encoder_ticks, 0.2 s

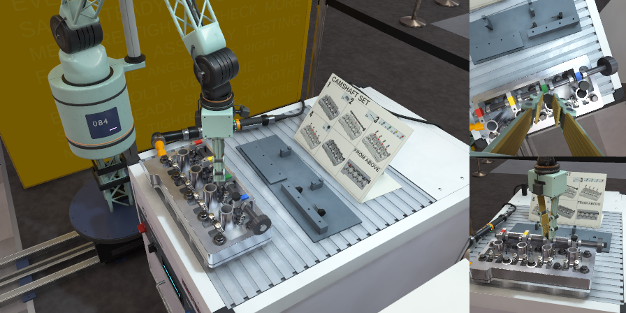R joints -15 39 106 0 35 -46, 753 199 198, 0 0 -100, 88 -48 0, 24. Torso joints 143. Camera 1572 -217 995, -67 39 -63, 50 87 0
1872,2493,3255,2046,2444,1525,24,143

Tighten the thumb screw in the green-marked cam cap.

1873,2493,3255,2047,2445,1769,0,143
